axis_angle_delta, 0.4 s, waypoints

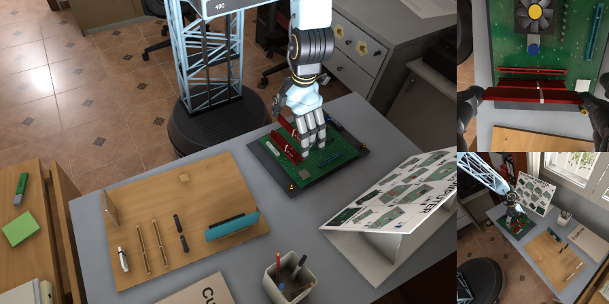R 676 -65 864, 0 0 -100, 100 8 0, 126, tips 0 -76 177, 30 95 176, 0 73 179, -30 96 176. Camera 1146 -508 1552, -55 27 -79, 45 89 -1

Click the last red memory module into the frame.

position: -0.3 0.9 -4.5; rotation: 0.71 0.70 0.05 0.2; gripper: 11.2; thumb: 0.0 2.8 0.2; index: 0.0 0.0 0.0; middle: 0.0 -4.3 -0.1; ring: 0.0 0.0 0.0
